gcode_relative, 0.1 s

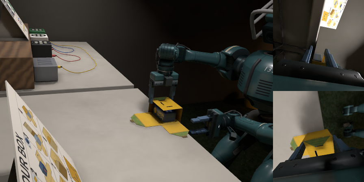R 540 -91 65, 0 0 -100, -100 0 0, 88. L 475 69 12, 100 -1 -1, 1 1 100, 41. Base. Camera 1059 760 474, -40 -85 -36, -92 39 9

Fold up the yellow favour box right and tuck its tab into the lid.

T1 G91 G1 X0.0 Y0.0 Z0.0 A0.0 B0.0 C0.0 S86.3
T2 G91 G1 X0.3 Y-0.1 Z-0.9
